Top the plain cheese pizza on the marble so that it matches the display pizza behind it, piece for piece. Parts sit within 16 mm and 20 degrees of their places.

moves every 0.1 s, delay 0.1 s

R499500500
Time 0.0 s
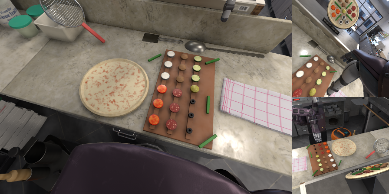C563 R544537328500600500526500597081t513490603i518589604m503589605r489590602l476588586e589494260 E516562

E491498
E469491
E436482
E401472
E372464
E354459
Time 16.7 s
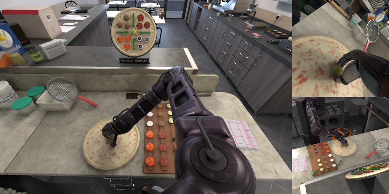C545 R456651330500600500410500543028t513519604i520559605m505560605r491536547l482535543e529568340 E452544

R500501499
hold
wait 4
R501500498
hold
hold
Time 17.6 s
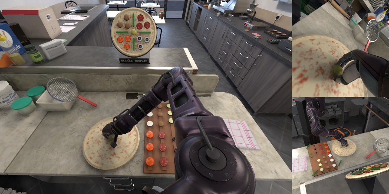C545 R456652330500600500410500543028t513519604i520559605m505560605r491536547l482535543e529568340 E452544

hold
Rt500507499i500497500m500496499
Rt500501500i500499500m500499500
Rt500498500i500502500m500502500
Rt500496500i500504500m500504500
Rt500493500i500509500m500508500r500499501l500500501
Rt500490500i500510500m500510500r500498503l501498502
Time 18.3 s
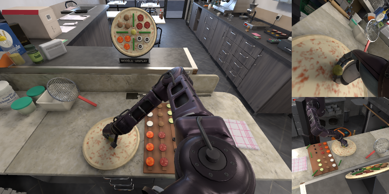C545 R457652330500600500410500543032t513516605i520561606m505562605r491536547l482535543e529568340 E452544

Rt500493500m500507500r500499505l500498504
Rl500499503
Rr500500502l500500502
Rr500500502l500501503
R500495499
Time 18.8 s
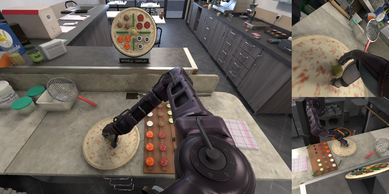C545 R457652330500600500410500543050t513508605i520571606m506570605r491534552l482533547e529569340 E452544

R501485499r500500502
R507475499r500500502
R521470500
R535474501r500500502l501499500
R547484501
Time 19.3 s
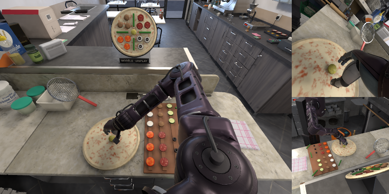C545 R462642330500600500410500543050t513508605i520571606m506571605r491534555l482534549e535563340 E452544

R553493502l500499501
R554498502l500500501
R553500502l500500501
R553501502
R554500502
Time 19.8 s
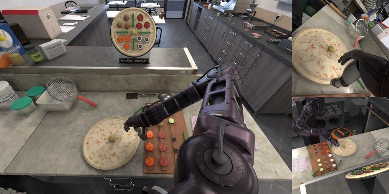C545 R488639332500600500410500543050t513508605i520571606m506571605r491534556l482533550e563559331 E452544

R553500502
R553501503e538486464
R551504503
R543509503
R530516502
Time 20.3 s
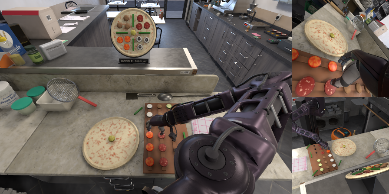C545 R515641334500600500410500543050t513508605i520571606m506571605r491534556l482533550e584554313 E452544

R518521501
R506520500
R500516500
R498511499
R499508499
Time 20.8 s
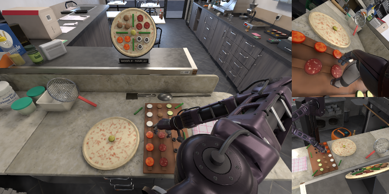C545 R522649334500600500410500543050t513508605i520571606m506571605r491534556l482533550e587557310 E452544

hold
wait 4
R498500500
hold
hold
hold
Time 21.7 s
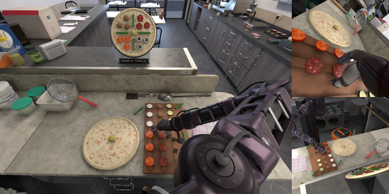C545 R522651334500600500410500543050t513508605i520571606m506571605r491534556l482533550e586558310 E452544

Rt500509500i500491500m500490500
Rt500512500i500488500m500488500
Rt500511500i500489500
Rt500500499m500497500
Rt500503499i499499499m500498499r500500499
R499500500t501509498i499497499m500496498r500500497l501500498
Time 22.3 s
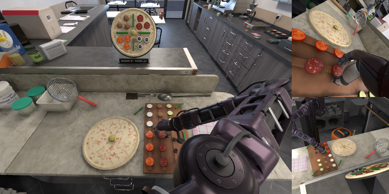C545 R522651334500600500410500543036t512513605i520561606m506562606r491534556l482533550e586558310 E452544

Rt501514498i499496499m500495498
hold
R499496499t501513498i499494499m500494498r500500498l501500498
R498488499i499493499r500500498
R496481500r500500498l500500498
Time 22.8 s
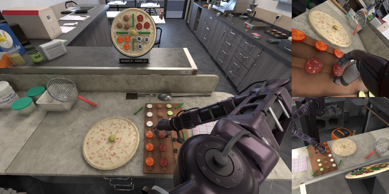C545 R522650334500600500410500543034t513515604i520562605m506561605r492534553l483533548e586558310 E452544

R491479500r500500498l500500498
R489483500
R492491500r500500498l500500498
hold
hold
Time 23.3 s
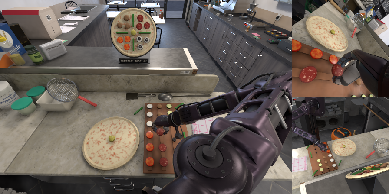C545 R519642334500600500410500543034t513515604i520561606m506561605r492534550l482533545e586553311 E452544

Rt500512498r500501498l500501499
R498500500
R489499501
R478497503
R464496505
R453496507
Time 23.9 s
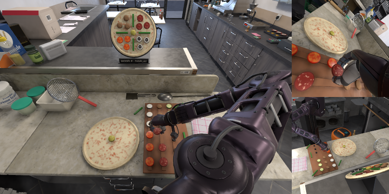C545 R513642335500600500410500543034t512515604i520561606m506561605r492534548l482534544e584554313 E452544

R447497507
R446499507
R447502507
R449505507
R460512505
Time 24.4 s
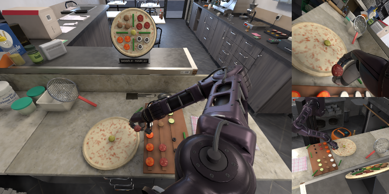C545 R488642339500600500410500543034t512515604i520561606m506561605r492534548l482534544e567560329 E452544

R472518503
R486521501
R495518500
R499513499
R500509498
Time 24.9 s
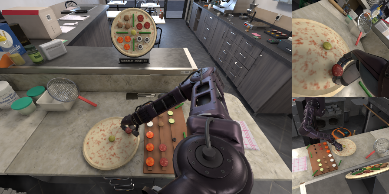C545 R478650341500600500410500543034t512515604i520561606m506561605r492534548l482534544e552565335 E452544

R500505499
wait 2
R500500499
hold
Rt500508499i500496499m500496499r500501500
Rt500501500i500499500m500499500r500501500
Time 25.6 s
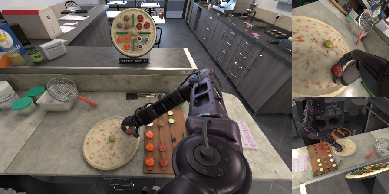C545 R478653340500600500410500543034t512515604i520561606m506561605r492534548l482534544e551567336 E452544

Rt500498500i500502500m500502500r500499500
Rt500496500i500504500m500504500r500499500
Rt500493500i500510500m500509500r500499501l500500501
Rr500500503l500500502
Rt500497500i500506500r500499503l500499503
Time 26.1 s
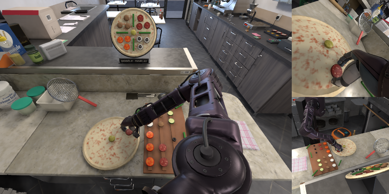C545 R478653340500600500410500543045t512510605i520568606m506567605r492534548l482534544e551567336 E452544

Ri500501500r500500505l501498503
R499495499r500500504l501498503
R500483499t501500500
R507473495r500500502
R522470487l500500501
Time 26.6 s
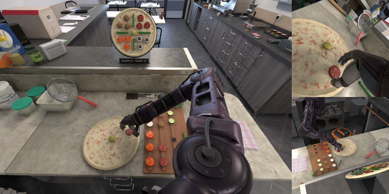C545 R478648340500600500410500543050t512508604i520571606m506571605r492534554l482532548e553566335 E452544

R536475480r500500501
R546485475
R550494472l500501501
R551499471e545488462
R550501472e543488458
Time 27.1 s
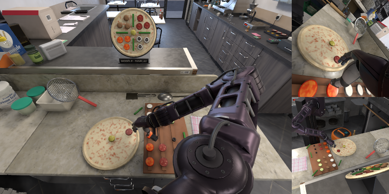C545 R498640330500600501410500543050t513508604i520571606m506571605r492534555l482532549e572558325 E452544

R548503473
R545507475
R534515480
R522521487
R509521495
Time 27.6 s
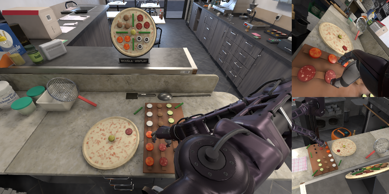C545 R520643318500600501410499543050t513508604i520571606m506571605r492534555l482533550e589553306 E452544

R501518499
R498513500e495507508
R498509500e494502510
Re496499507
hold
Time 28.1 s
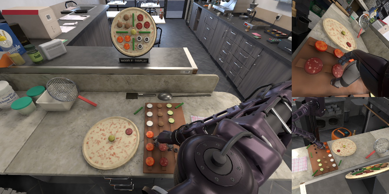C545 R522650318500600500410500543050t513508604i520571606m506571605r492534555l482533550e589558307 E452544

hold
hold
Rt500510500i500492500m500490500
Rt500512500i500489500m500488500
Rt500512500i500489500
Rt500503499i500498499m500499499
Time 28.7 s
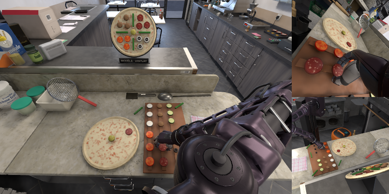C545 R522650318500600500410500543035t513515605i520563606m506563606r492534555l482533550e588558307 E452544

Rt500508499i499499499m499498499r500500498l500500499
Rt501512497i499497498m499496498l501500498
R499496500t501511498i499496499r500500497
R499488500t501512498i500493499m500493498l501500498
R497481500t500511498r500500498l500500498
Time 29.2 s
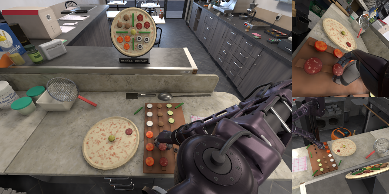C545 R522649318500600500410500543034t513517604i520564605m505563605r492534553l483533548e588557307 E452544

R492479502r500500498l500500498
R489483503m500494499r500500498l500500498
hold
R496498500r500500498l500501498
hold
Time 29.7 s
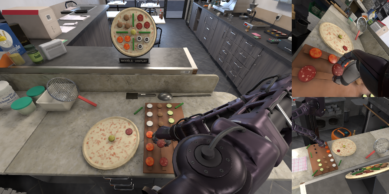C545 R519642319500600500410500543033t512517604i520563605m505562605r492533550l482533545e588552308 E452544

hold
R488498505500501500500r499501499l500501499
R474496510500503500500
R460496515500504500500
R451496518500504500500
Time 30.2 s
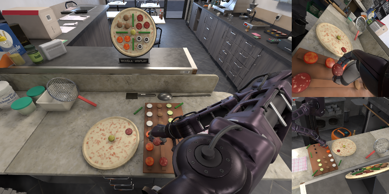C545 R512641321500600500411500545033t512517604i520563605m505562605r491534548l482535544e585553312 E452544

R447497520500504500500i499494499r500501499l500501499
R446498520500505500500
R446499521501505500500
R446500520501504500500
R446501520501504500500e449507526
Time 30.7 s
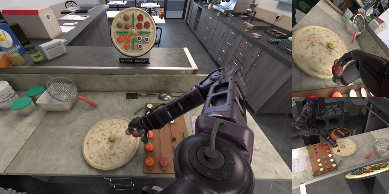C545 R486640331500600500415500552033t512517604i520563605m505562605r491535547l482536543e565561329 E452544

R450505519500504500500
R459512515500504500500
R472519509500504500500
R486520504
R496518501
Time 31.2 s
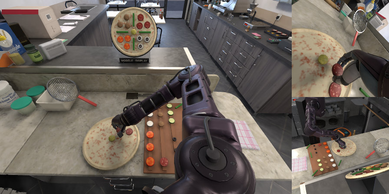C545 R466646339501600499418501558033t512517604i520563605m505562605r491535547l482536543e543565339 E452544

R500514499501500501500
R501510499
R500505498
hold
hold
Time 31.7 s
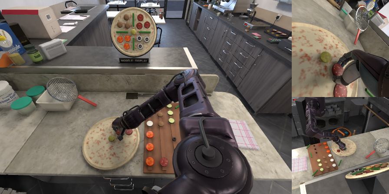C545 R466652339500600500418500558033t512517604i520563605m505562605r491535547l482536543e539569339 E452544

hold
hold
hold
R500499499
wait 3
Rt501506499i499497500m500497499
Rt499500500i500499500m500499500
Rt500498500i500502500m500502500
Rt500496500i500504500m500504500
Rt500493500i500508500m500508500r500500501l500500501
